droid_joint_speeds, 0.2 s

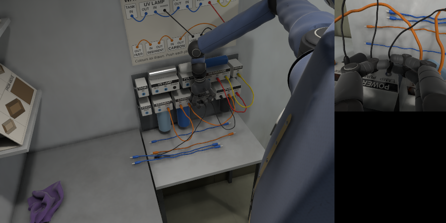R joints 90 77 -122 94 -63 -9 66, 571 -740 937, -4 -13 -99, 75 65 -11, 2, tips 0 -13 156, 15 9 159, -15 14 160. Torso joints 933. Base. Camera 152 473 1883, 38 -70 -61, -91 -41 -9

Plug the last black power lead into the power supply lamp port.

[-0.03, -0.02, -0.01, -0.07, 0.04, 0.08, -0.20, 1.00, 0.000, 0.000, 0.000, 0.000, 0.000, 0.000, 0.000, 0.000, 0.000, 0.000, 0.000, 0.000, 0.00]
